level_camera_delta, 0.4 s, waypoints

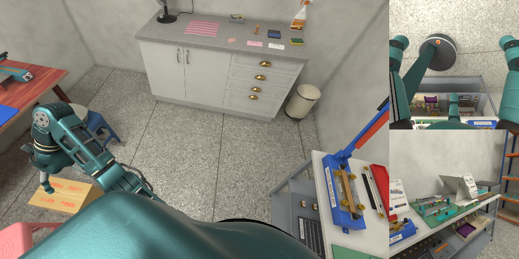R -394 560 237, 0 100 0, 71 0 70, 148, tips 0 -84 153, 73 42 153, -73 42 153. Base. Head 45 53. Camera 884, 0 80 60, 100 0 0

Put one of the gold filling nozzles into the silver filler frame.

R500500499500500500500 B564492350
